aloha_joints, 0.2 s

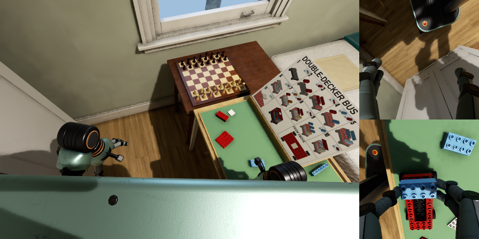R joints -44 27 129 19 -83 88, 193 -305 94, 0 0 -100, 33 -94 0, 57, tips 0 -39 145, 12 35 146, -12 35 146. L joints -26 12 141 11 -114 -11, 257 257 196, 0 0 -100, -93 36 0, 126, tips 0 75 145, 12 -74 147, -12 -74 147. Torso joints 835. Base. Camera 114 1 817, 46 1 -89, 2 -100 0
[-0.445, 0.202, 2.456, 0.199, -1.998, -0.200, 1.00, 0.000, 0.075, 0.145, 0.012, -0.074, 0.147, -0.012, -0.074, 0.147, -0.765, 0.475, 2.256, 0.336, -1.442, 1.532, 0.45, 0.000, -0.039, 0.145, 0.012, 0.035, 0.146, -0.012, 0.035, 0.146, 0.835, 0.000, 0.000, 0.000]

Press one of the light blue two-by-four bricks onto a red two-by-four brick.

[-0.445, 0.203, 2.456, 0.199, -1.998, -0.199, 1.00, 0.000, 0.075, 0.145, 0.012, -0.074, 0.147, -0.012, -0.074, 0.147, -0.770, 0.466, 2.251, 0.322, -1.425, 1.522, 0.33, 0.000, -0.007, 0.135, 0.012, 0.008, 0.139, -0.012, 0.009, 0.139, 0.835, 0.000, 0.000, 0.000]
